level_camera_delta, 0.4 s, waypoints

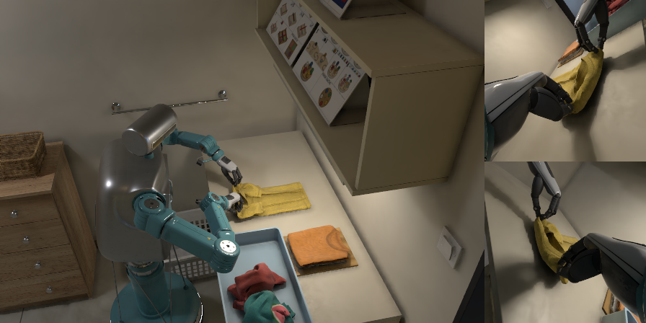R -70 1322 1415, 18 96 21, 64 -28 72, 0, tips 16 42 123, 22 56 125, 4 55 124. L -79 1326 1606, 23 96 -15, -80 28 54, 0, tips 16 -45 122, 22 -58 125, 4 -53 123. Base. Camera 1378, -2 60 80, 100 3 0

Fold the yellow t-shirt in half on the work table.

R490518498503500497500t501511496i499492497m500496498 L491514499498501498500t501490496i499510496m500499500 B500500500
